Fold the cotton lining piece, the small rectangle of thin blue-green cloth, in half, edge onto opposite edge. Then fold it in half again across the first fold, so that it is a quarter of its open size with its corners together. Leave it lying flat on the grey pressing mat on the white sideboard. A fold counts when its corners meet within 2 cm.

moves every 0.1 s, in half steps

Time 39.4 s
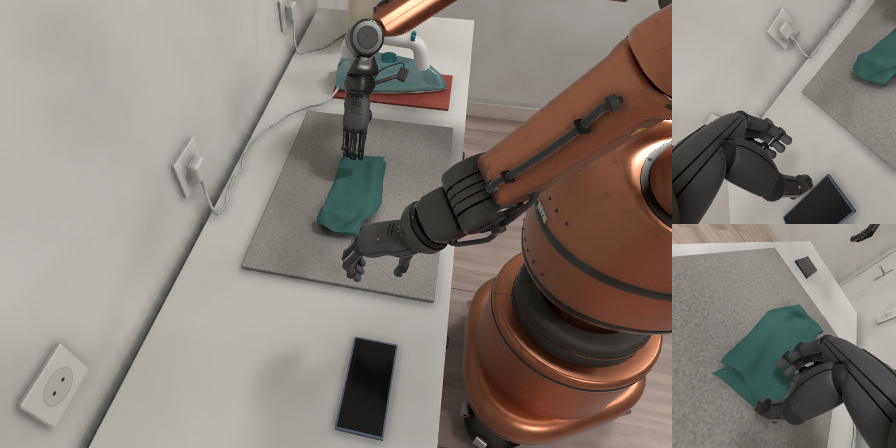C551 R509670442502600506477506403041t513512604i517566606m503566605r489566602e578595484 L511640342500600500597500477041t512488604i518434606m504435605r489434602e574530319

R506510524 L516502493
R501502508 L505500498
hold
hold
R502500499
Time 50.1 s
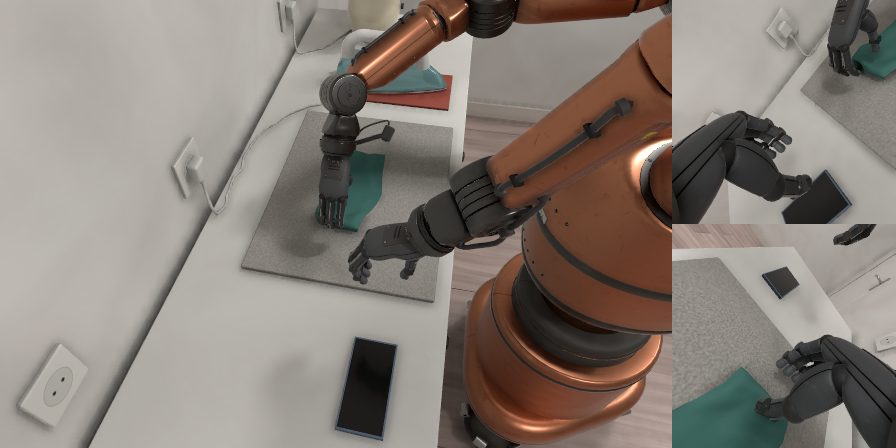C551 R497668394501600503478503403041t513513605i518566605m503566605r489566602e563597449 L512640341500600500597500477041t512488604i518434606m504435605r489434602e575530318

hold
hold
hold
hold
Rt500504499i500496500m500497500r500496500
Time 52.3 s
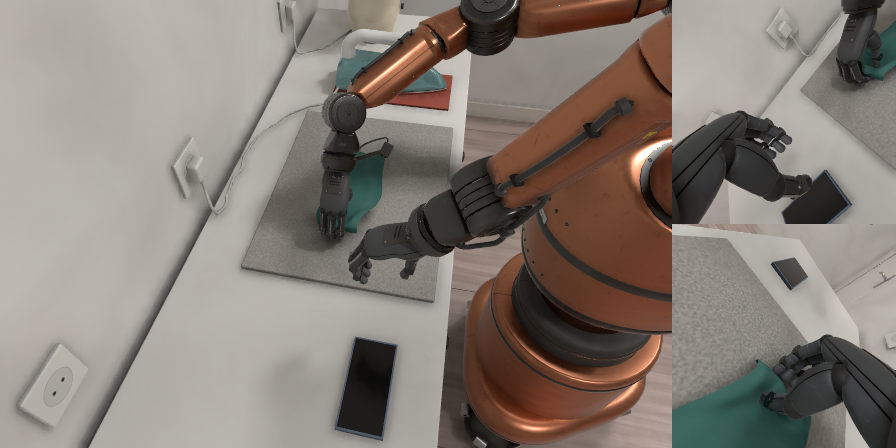C551 R497678393501600502478502403022t512522605i518554605m503558605r489557602e563603447 L512640342500600500597500477041t512488604i518434606m504435605r489434602e575530318

R502502505t500505500i500496500m500496500r500495500
R502502505t500505500i500495500m500496500r500495500
R502502505t501505500i500495500m500496500r500495500
R501502508t501506500i500495500m500495500r500495500
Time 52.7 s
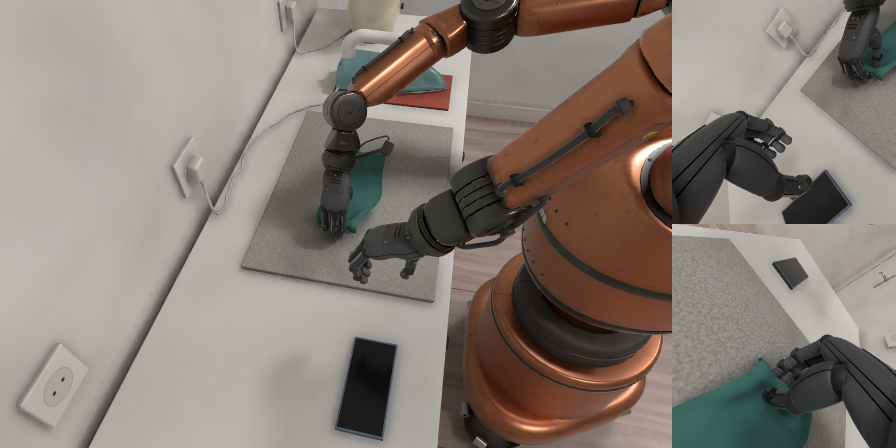C551 R497677395501600503478503403012t512526605i518549606m503553605r489551602e563603448 L512640342500600500597500477041t512488604i518434606m504435605r489434602e575530318

R501502508t501506500i500494500m500495500r500495500
R503502507t500506499i500493499m500495500r500495500
R502504505t500507499i500491498m500495500r500495500
Rt500502500i500496499m500494500r500494500
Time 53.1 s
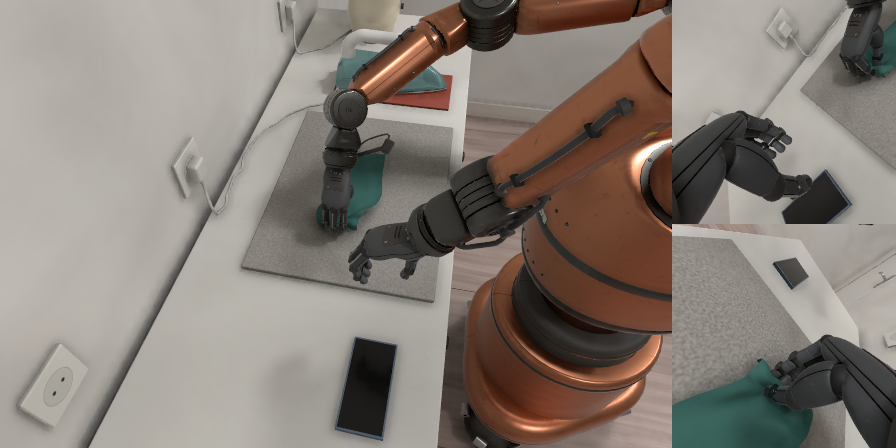C551 R497677396500600502478502403006t512529605i518547607m503548606r489545602e564603450 L512640341500600500597500477041t512488604i518434606m504435605r489434602e575530318

R502504504t500502499m500494499r500494500
Rm500493499r500495500
Rt501505499i499496499m500496499
Rt502516495i498489496m501495497
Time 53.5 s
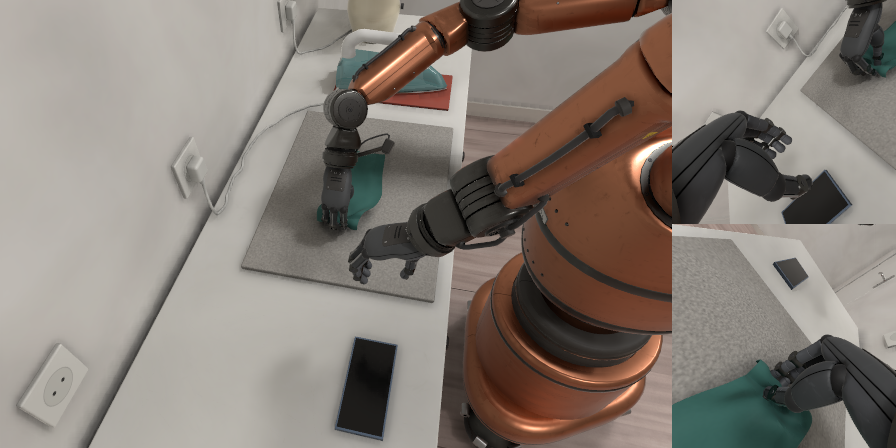C551 R497677396500600502478502403006t512528605i518547607m503545607r489539603e564603450 L512640342500600500597500477041t512488604i518434606m504435605r489434602e575530318

Rt503527489i498483493m501492495
Rt504534483i498479490m501489494
hold
hold
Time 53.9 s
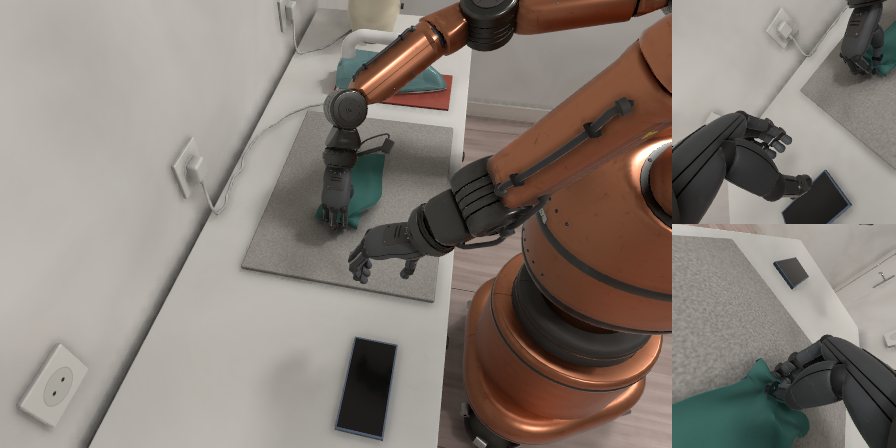C551 R497677396500600502478502403001t513532604i518545606m502545606r489539603e564603450 L512640342500600500597500477041t512488604i518434606m504435605r489434602e575530318

hold
R501500502i498479490
R502488504
R502474505498502501500
R504458509496502502500t504531484
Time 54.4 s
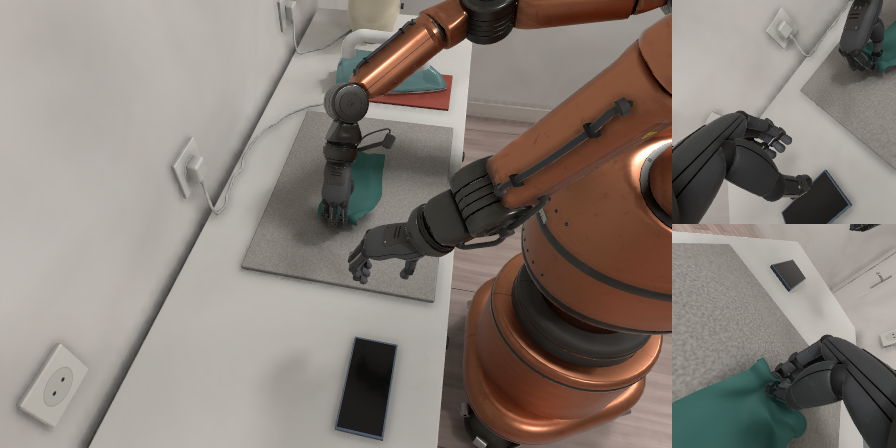C551 R498674397500600502477502403001t513532604i517546606m501545606r489538603e564601452 L512640342500600500597500477041t512488604i518434606m504435605r489434602e575530318

R505450517496500500500
R506452524496500500500
R506462524496500500500
R506478515
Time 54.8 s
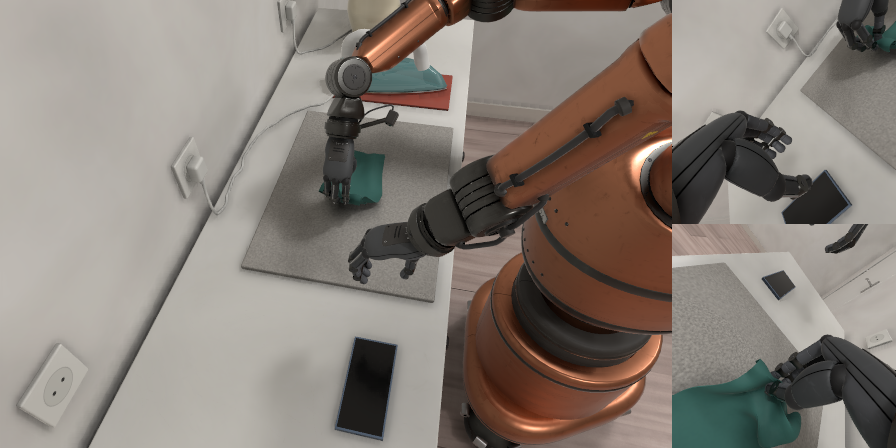C551 R499665401500600499477499403001t513532604i517546606m501545606r489538603e565594460 L512640342500600500597500477041t512488604i518434606m504435605r489434602e575530318

hold
R500498500
hold
R501498502
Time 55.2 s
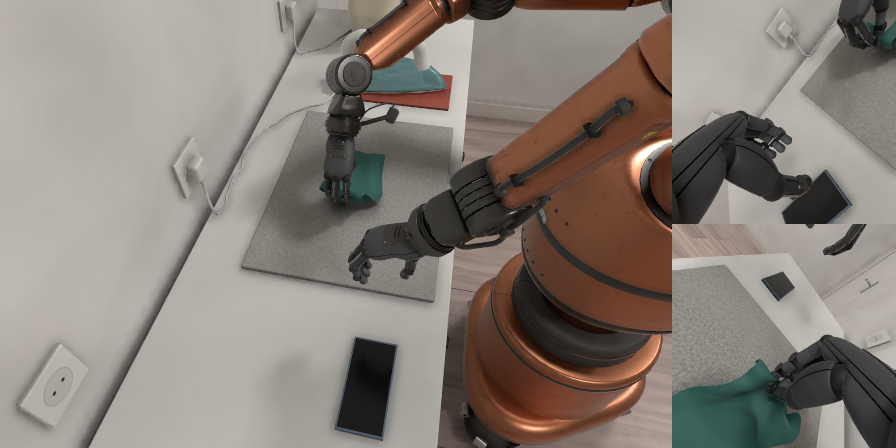C551 R499664402500600498477499403001t513532604i517546606m501545606r489538603e565594461 L512640342500600500597500477041t512488604i518434606m504435605r489434602e575530318

R505494517498502501500
R512488536496502502500
R515488550493504503500
R517492558489506505500
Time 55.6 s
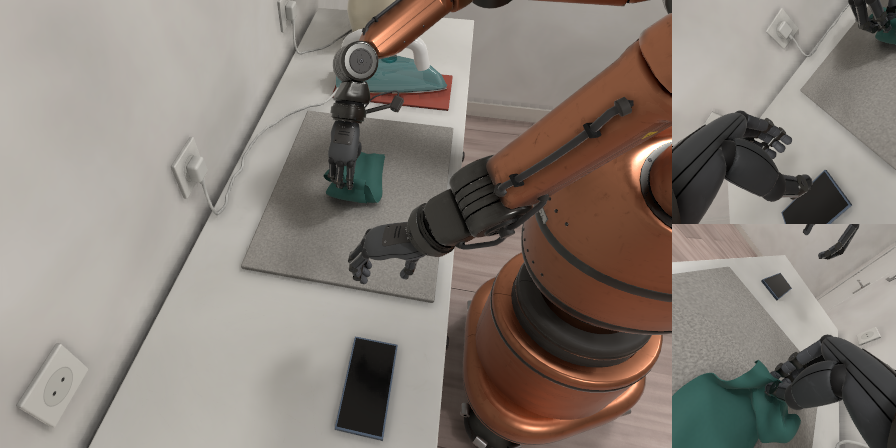C551 R501662410498600494475494403001t513532604i517546606m501545606r489538603e568592468 L512640342500600500597500477041t512488604i518434606m504435605r489434602e575530318

R517500560486506504500
R517508558488506503500
R518516556493504503500
R516522552496502502500
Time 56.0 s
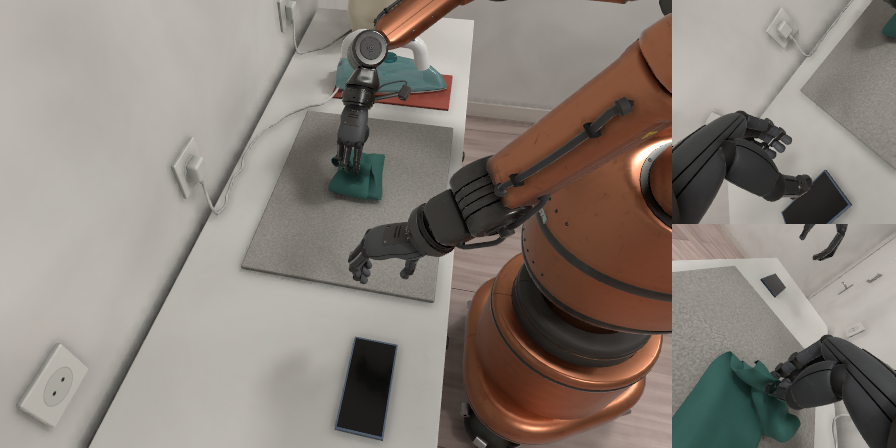C551 R505664421496599488472487405001t513532604i517546606m501545606r489538603e575595481 L512640342500600500597500477041t512488604i518434606m504435605r489434602e575530318

R513526540
R508524529e517526514
R505514517e510518509
Re503504503
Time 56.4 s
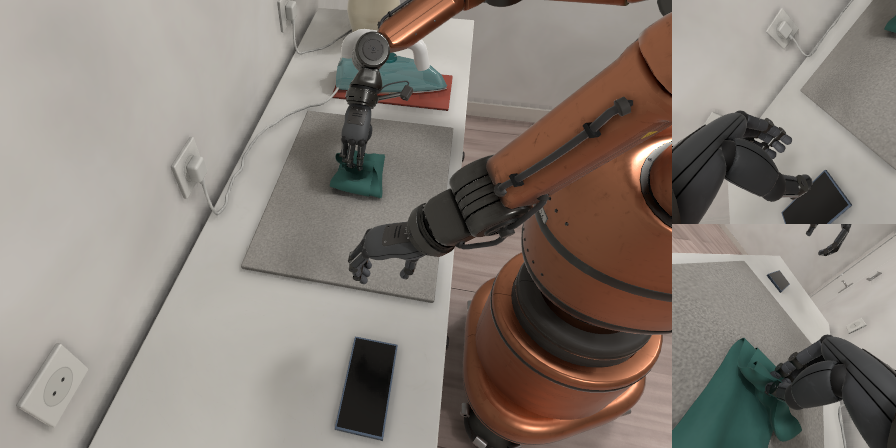C551 R507669428496599487471486405001t513532604i517546606m501545606r489538603e579600484 L512640342500600500597500477041t512488604i518434606m504435605r489434602e575530318

hold
hold
hold
R503510512
R509518525
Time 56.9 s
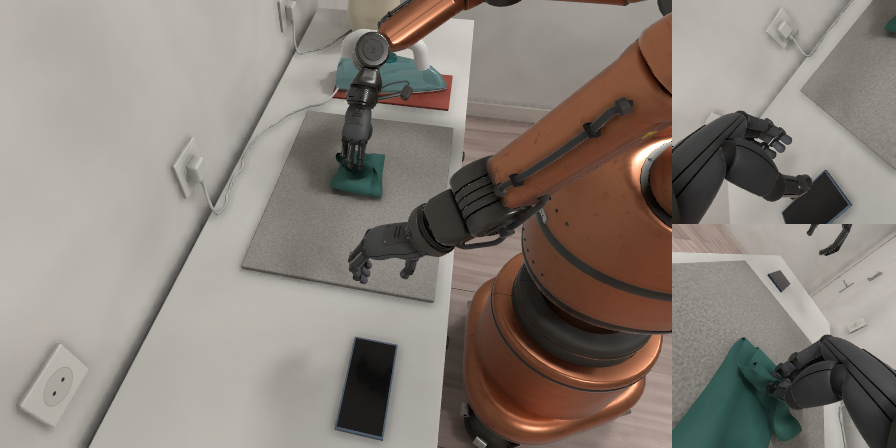C551 R507670428496599487471486405001t513532604i517546606m501545606r489538603e579600485 L512640342500600500597500477041t512488604i518434606m504435605r489434602e575530318

R509520526
R507516521
R505508511
hold
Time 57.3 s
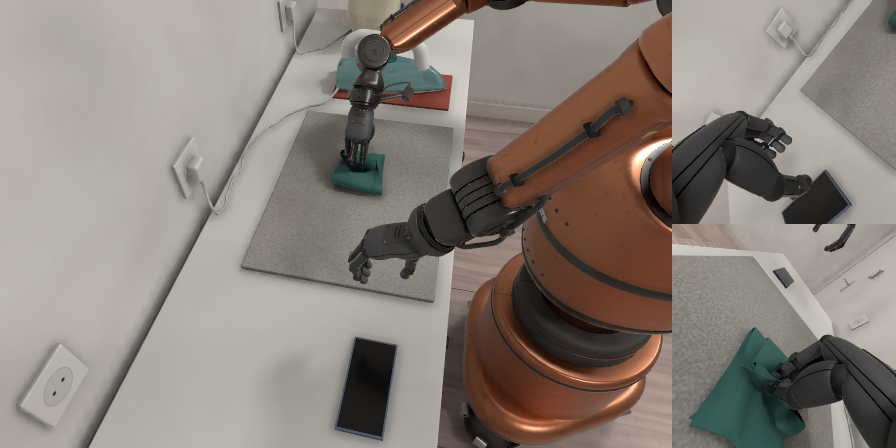C551 R508673433496599487471486405001t513532604i517546606m501545606r489538603e581603486 L512640342500600500597500477041t512488604i518434606m504435605r489434602e575530318

hold
R499500498
R498500496502500499500t502519491i500489495m502498498r499507501
R498500496504500498500t500496499i501510500m501512500r498519501
R499498498506502499500t500479500i500521499m501521500r500526500
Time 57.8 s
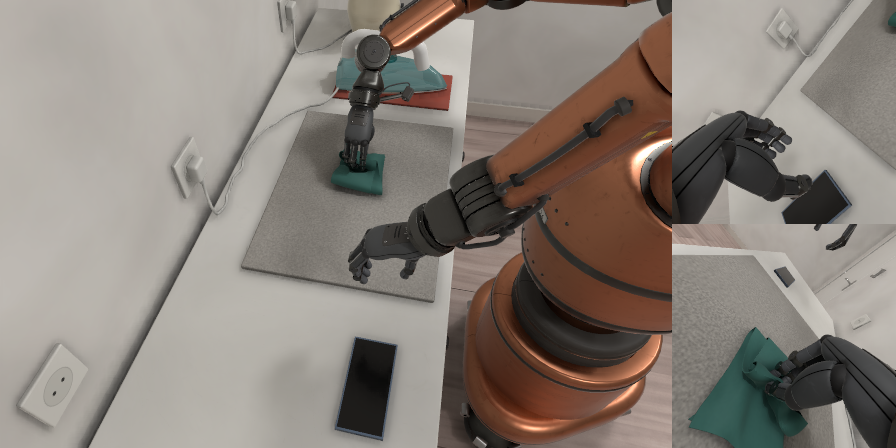C551 R508673433496599488471488405003t514533604i518549606m502549606r488546603e580602486 L512640342500600500597500477041t512488604i518434606m504435605r489434602e575530318

R498498496506500499500t499475501i499519499m501518500r500521500
R497498497505500498500i499515499m501514500r502510499
R497500497505500498500t500492500r501507499
R497500497505500498500i500503500
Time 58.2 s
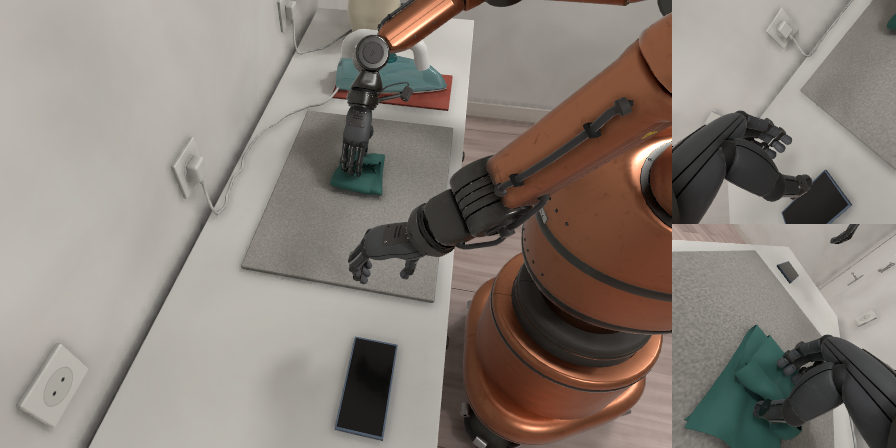C551 R508673432498600493471492405047t513509605i517569605m503569606r489566603e579600484 L512640342500600500597500477041t512488604i518434606m504435605r489434602e575530318

R497500497506500499500
R497500499508500499500
R497502499511500495500
R497504499513500494500
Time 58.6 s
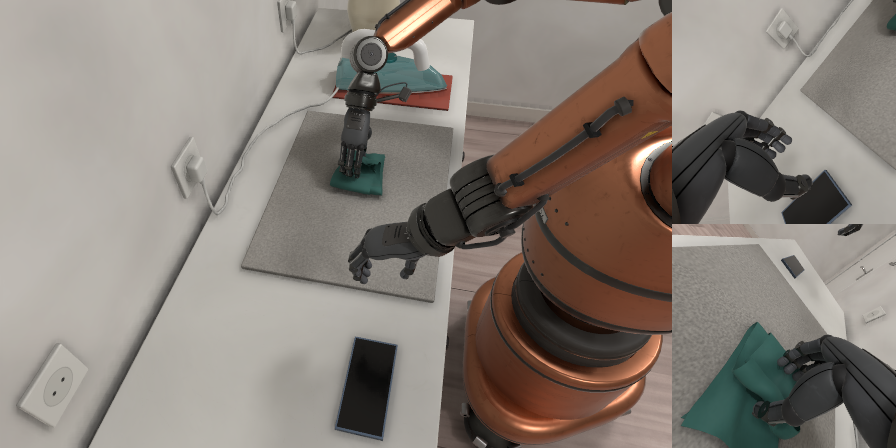C551 R507674432500600499471499404049t513509605i518570605m503570606r489570602e576597482 L512640342500600500597500477041t512488604i518434606m504435605r489434602e575530318

R497506499514500496500
R497504499514500496500
R497504499
hold
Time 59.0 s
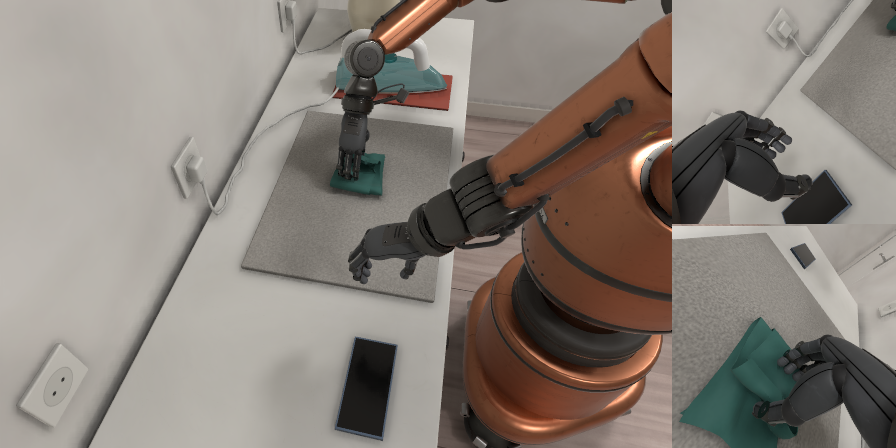C551 R506675432502600508471508405049t513509605i518570606m503570606r489570602e574595478 L512640342500600500597500477041t512488604i518434606m504435605r489434602e575530318

R502502499
hold
hold
hold
R502500510
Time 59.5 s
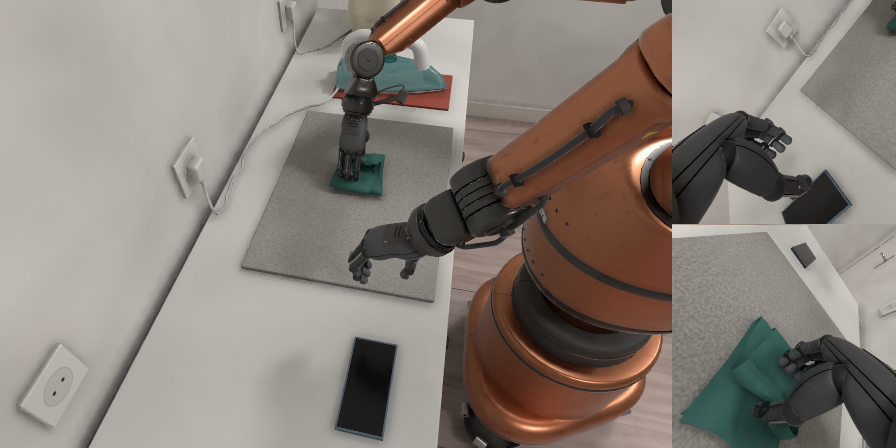C551 R506675432502600508471508405049t513509605i518570606m503570606r489570602e574595478 L512640342500600500597500477041t512488604i518434606m504435605r489434602e575530318

R507500521
R509500531
R512498536
R512498538
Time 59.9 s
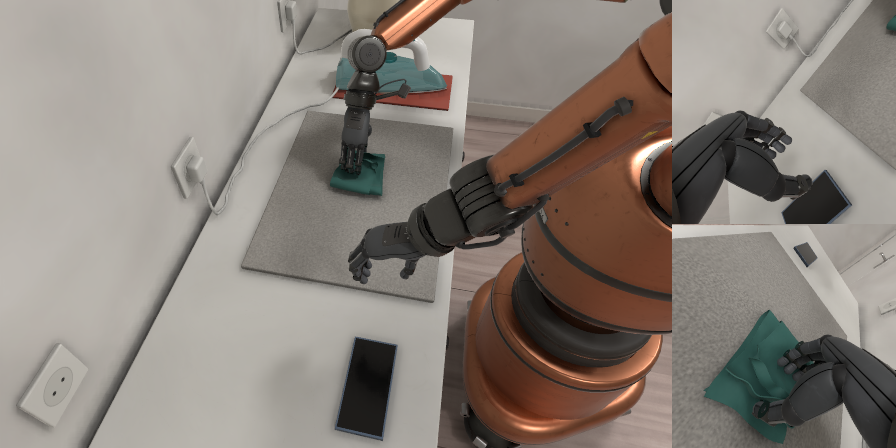C551 R508675438502600508471508405049t513509605i518570606m503570606r489570602e576595482 L512640342500600500597500477041t512488604i518434606m504435605r489434602e575530318

R512498538
R512500536
R511500535
R510500533
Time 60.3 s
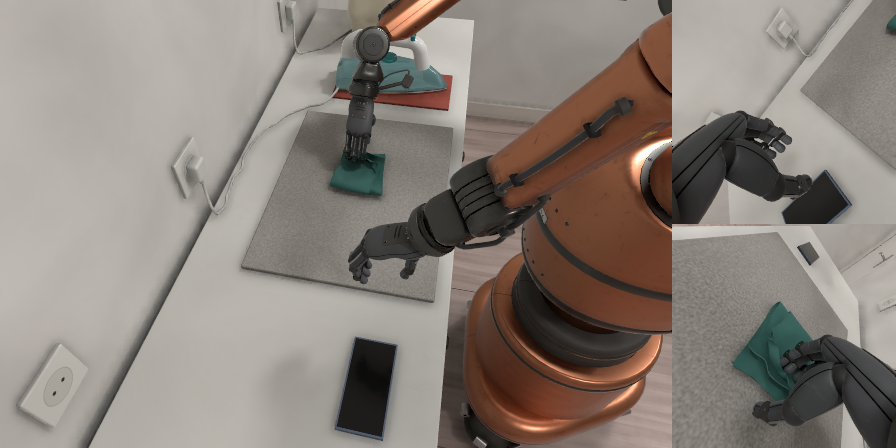C551 R511675446502600508471508405049t513509605i518570606m503570606r489570602e579594486 L512640342500600500597500477041t512488604i518434606m504435605r489434602e575530318

R509498526
R505498515
hold
hold
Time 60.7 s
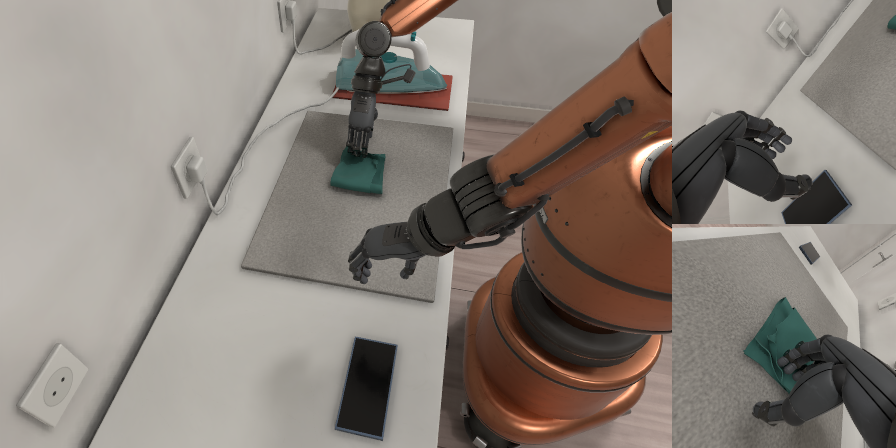C551 R512675450502600507471508405049t513509605i518570606m503570606r489570602e581594488 L512640342500600500597500477041t512488604i518434606m504435605r489434602e575530318

hold
R509500507
R517500514
R520498520
